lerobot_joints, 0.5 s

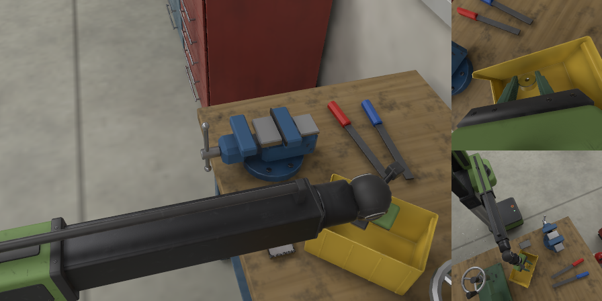R joints 91 366 22 -68 -48, 125 -984 966, 34 -38 -86, -74 -67 0, 43. Torso joints 687. Camera -306 -556 1776, 64 -16 -75, -25 -97 -1
{"j1.pos": 90.8, "j2.pos": 366.3, "j3.pos": 22.0, "j4.pos": -67.9, "j5.pos": -47.6, "grip.pos": 39, "t1.pos": 686.6}

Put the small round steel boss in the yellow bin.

{"j1.pos": 90.6, "j2.pos": 370.2, "j3.pos": 21.0, "j4.pos": -68.7, "j5.pos": -47.0, "grip.pos": 27, "t1.pos": 683.0}
